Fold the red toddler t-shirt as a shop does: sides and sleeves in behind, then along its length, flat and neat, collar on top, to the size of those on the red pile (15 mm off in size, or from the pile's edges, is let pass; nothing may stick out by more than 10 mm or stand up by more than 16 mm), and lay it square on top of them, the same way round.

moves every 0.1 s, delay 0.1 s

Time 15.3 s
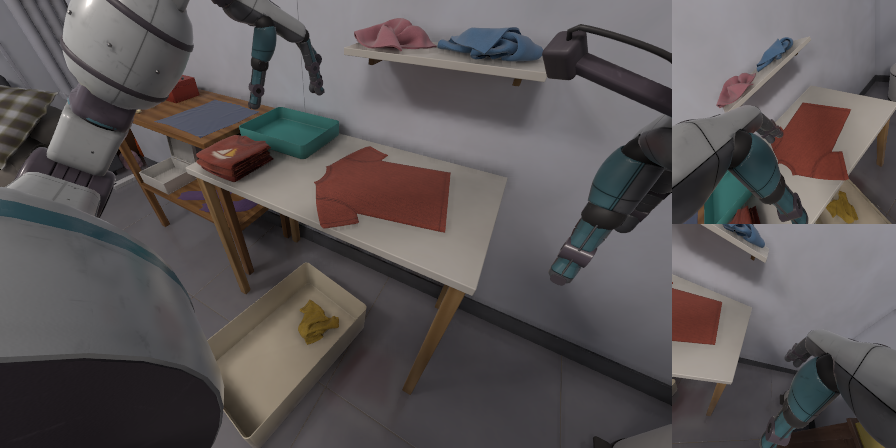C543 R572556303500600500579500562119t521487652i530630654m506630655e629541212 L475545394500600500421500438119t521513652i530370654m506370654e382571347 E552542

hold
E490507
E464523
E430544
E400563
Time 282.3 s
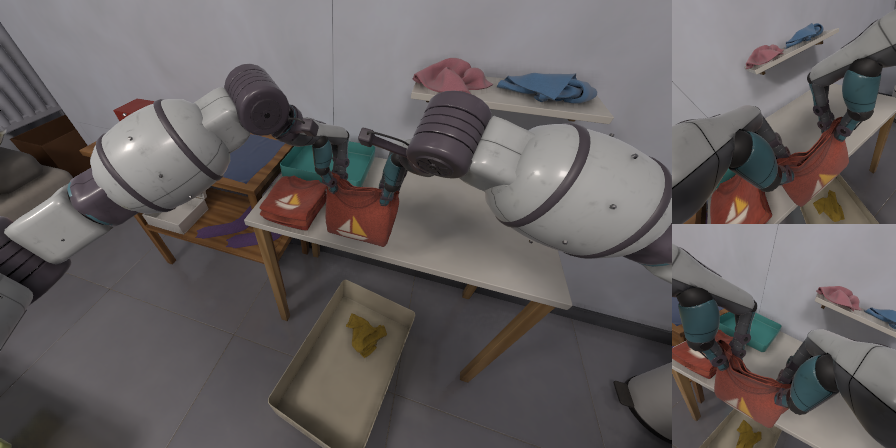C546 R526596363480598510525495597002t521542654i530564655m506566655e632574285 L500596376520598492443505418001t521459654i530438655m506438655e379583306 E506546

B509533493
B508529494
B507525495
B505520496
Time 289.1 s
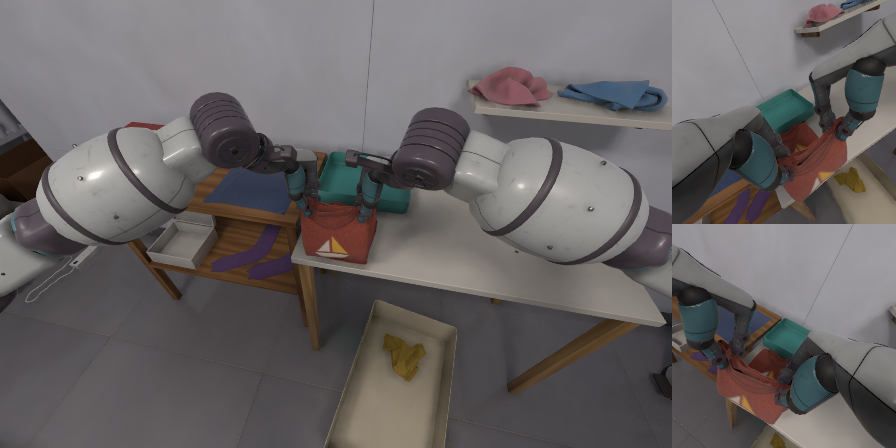C546 R513603358477597498502502600002t521542654i530564655m506566655e629577287 L485604364520597489463497407001t521459654i531438655m506438655e366584294 E506546

R500506510494500501500 L500505510494500502500
R502504512493500501500 L502504512493500502500
R503502515493500502500 L503502515493500502500
R504502517492500502500 L503502517492500502500e515495516
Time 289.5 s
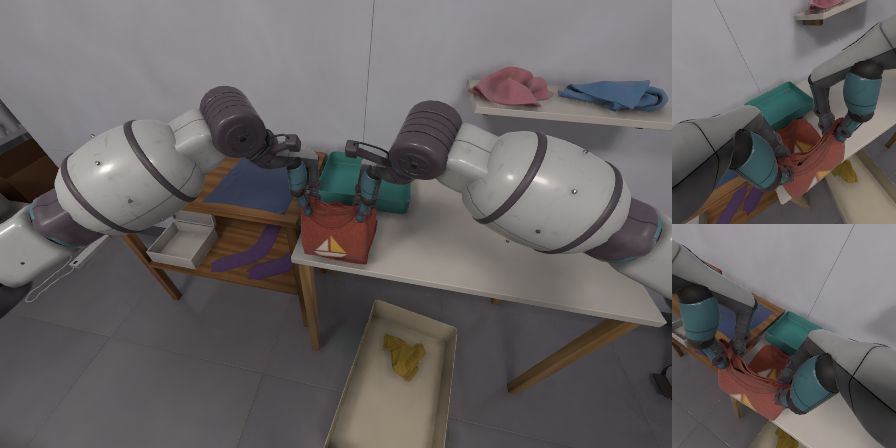C546 R513606362476596490502511599002t521542654i530564655m506566655e627578289 L485606368519596481464488408001t521459654i530438655m506438655e370584297 E506546

R505502519491500502500 L504502519492500502500e517494517
R505502520491500502500 L504503521491500502500
R505504520491500502500 L505504521491500502500
R505506520491500502500 L505505520491500502500
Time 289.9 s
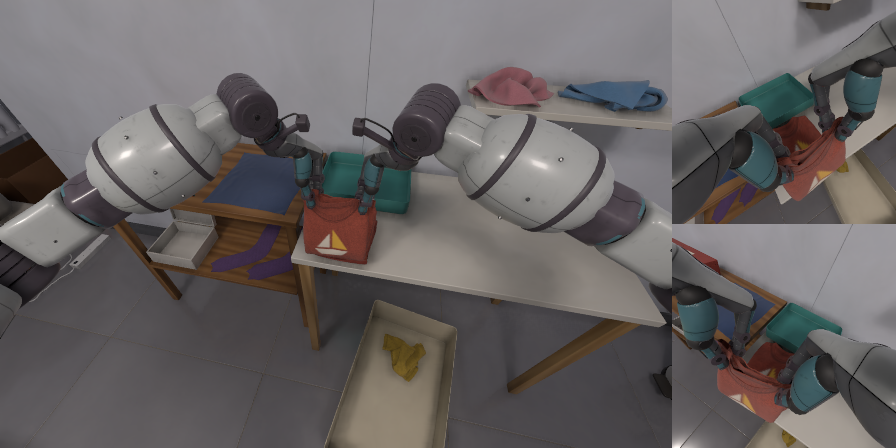C546 R515607369473594477501524597002t521542654i530564655m506566655e623577292 L486607375516594469464476410001t521459654i530438655m506438655e378583304 E506546

R505507521491501502500 L504507520491500502500
R504508521491501502500 L504508521491500502500
R504510520491500502500e487497511 L504509521491500502500
R504511519491500502500 L504510520491500502500
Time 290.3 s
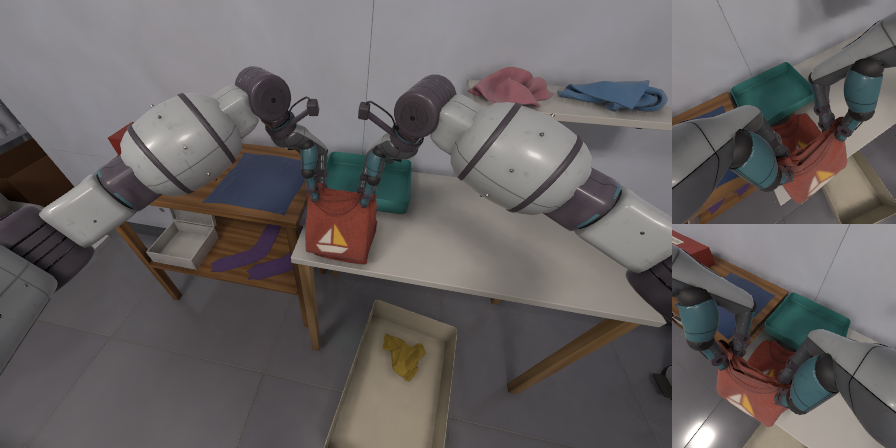C546 R516610377470589465501537593002t521542654i530564655m506566655e618577296 L488610383514589456465463414000t521459654i530438655m506438654e387582312 E506546

R504511518492500501500 L504512518492500502500
R504511518493500501500 L503512518493500502500
R503513517493500501500 L503513517494500502500
R504514516494500501500 L503514516494500502500
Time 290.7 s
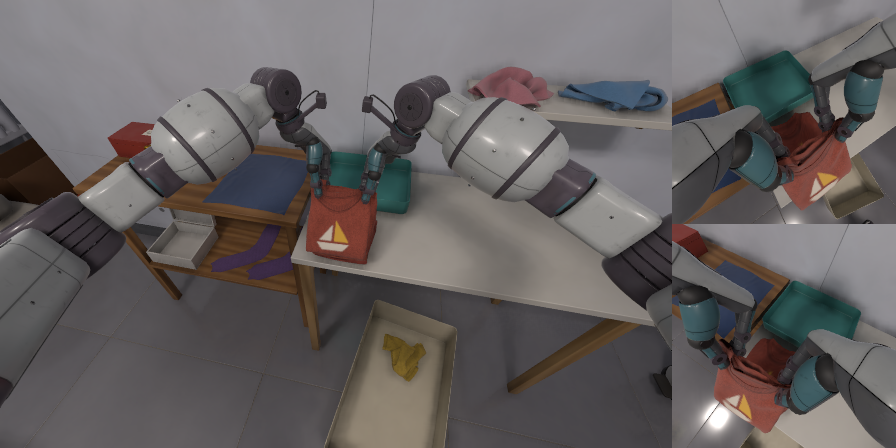C546 R518614384468583454500549587002t521542654i530564655m506566655e612576301 L490614390512582445466451420000t521459654i530438655m506438654e398581317 E506546

R503514514494500501500 L503514514495500502500
R503514513495500501500 L503514513495500502500
R502514511496500501500 L502514512496500501500
R502514510497501501500 L502514511496500501500
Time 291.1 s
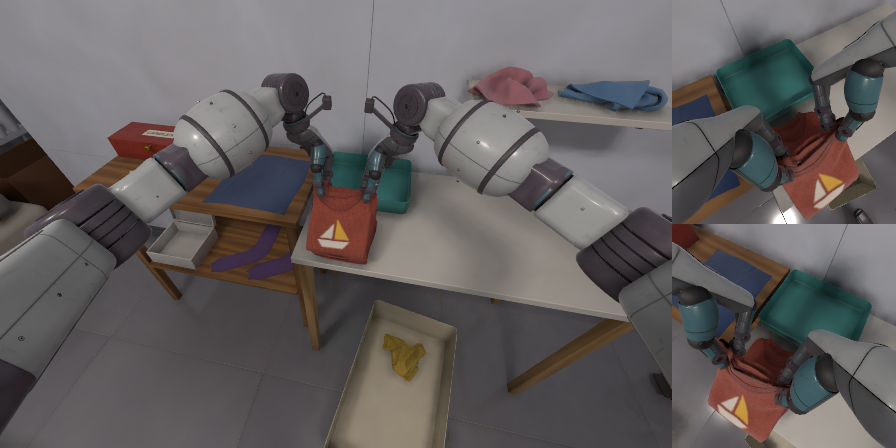C546 R519620390467577446498557582002t521542654i530564655m506566655e605577304 L491620396510577437467443425000t521459654i530438655m506438654e407580321 E506546

R502513509497501501500 L502513509497500501500
R503513508497500500500 L502512508498500501500
R502512507498500500500 L501511507498500501500
R501511506498500500500 L501510506
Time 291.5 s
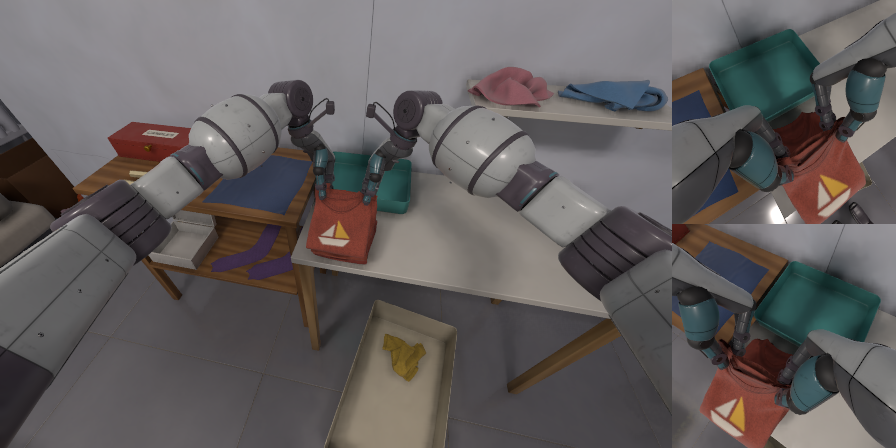C546 R520625394466574442498561579002t521542654i530564655m506566655e600578306 L491626400509574433468439428000t521459654i530438655m506438654e413580324 E506546

R501509505498500500500 L501509505499500500500
R500507504 L501508503499500500500
R500504502 L500505502
R501502500500500500500
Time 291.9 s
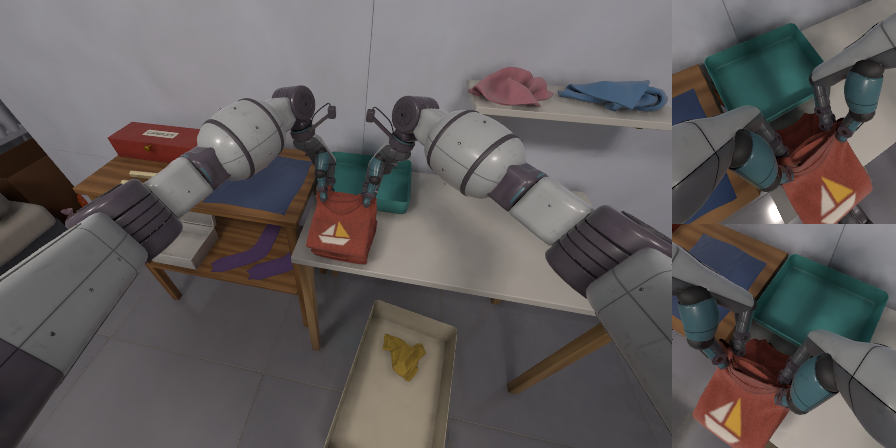C546 R520629396465572440498563577002t521542654i530564655m506566655e597579307 L492630402509572431468437429000t521459654i530438655m506438654e417581325 E506546

hold
hold
hold
hold
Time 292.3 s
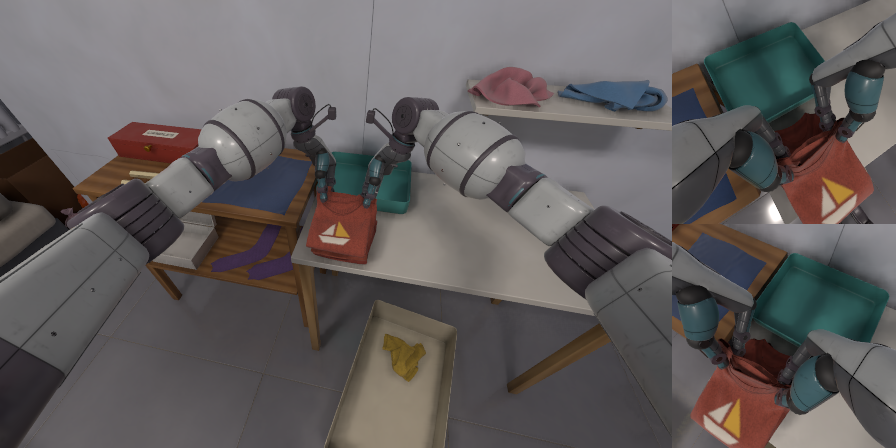C546 R520630396465572440498563577002t521542654i530564655m506566655e597579307 L492630402509572432468437429000t521459654i530438655m506438654e418581325 E506546

R501501502 L500501502
R501501503500499500500 L501502503500499500500
R502502505 L502503503
R503504505500498500500 L502504503500499500500e502497502
R503505505 L503505504500499500500
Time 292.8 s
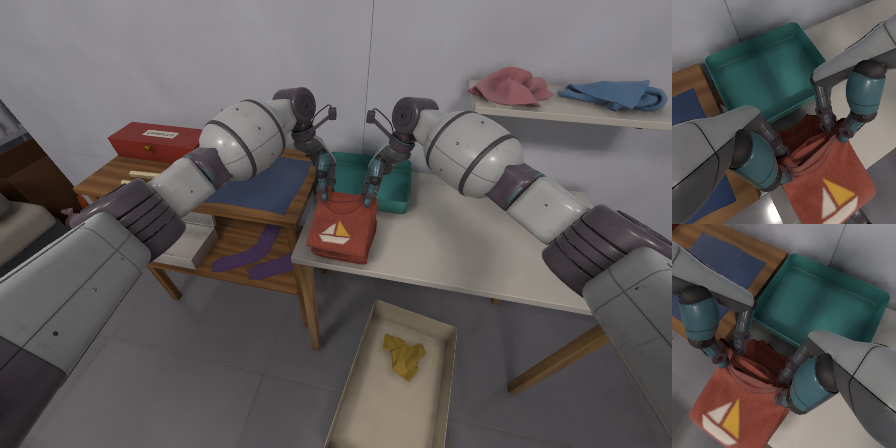C546 R521630397466572440497563577002t521542654i530564655m506566655e596579308 L492631403510572432469437429000t521459654i530438655m506438654e419581325 E506546

R502505506500499500500 L502505505500498500500
R501505506500499500500 L502506505
R502506505 L502506504
R502506504 L501506504
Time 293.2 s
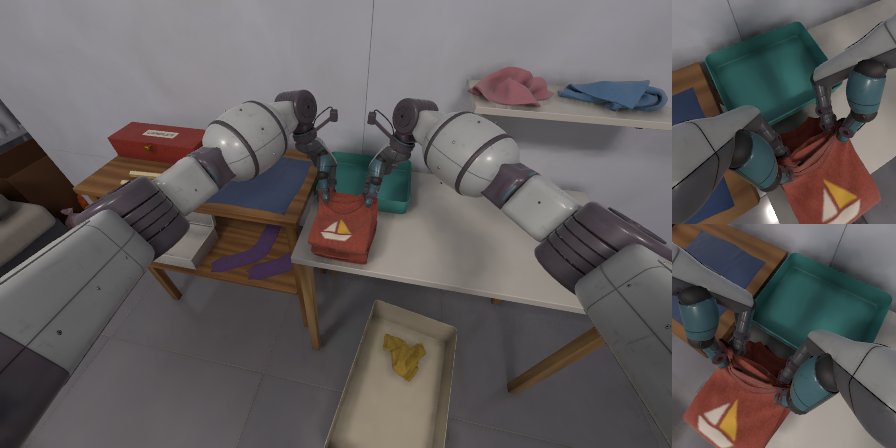C546 R522632400467572439496563577002t521542654i530564655m506566655e593579309 L493633405511572432470437428000t521459654i530438655m506438654e420580326 E506546

R502506504 L500505503
R500505504 L501504503
R500504503 L500504502
hold
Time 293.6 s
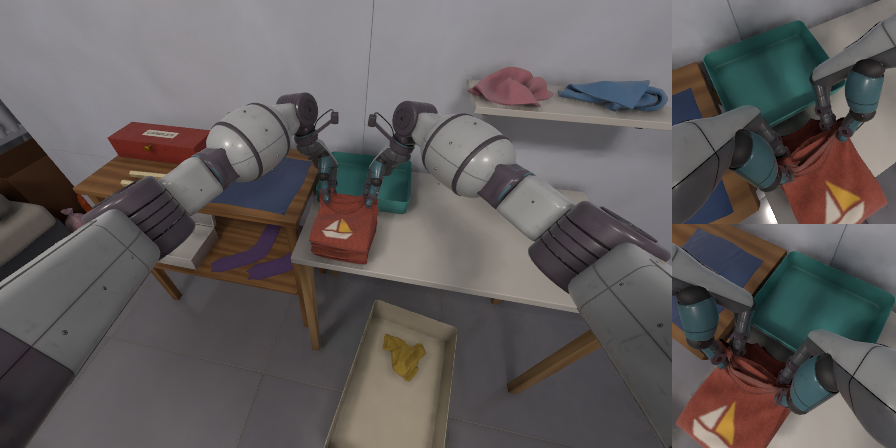C546 R522635401467572439495563577002t521542654i530564655m506566655e591579310 L494635406511572432470437428000t521459654i530438655m506438654e423580326 E506546

R500501500
Re502497501
hold
hold
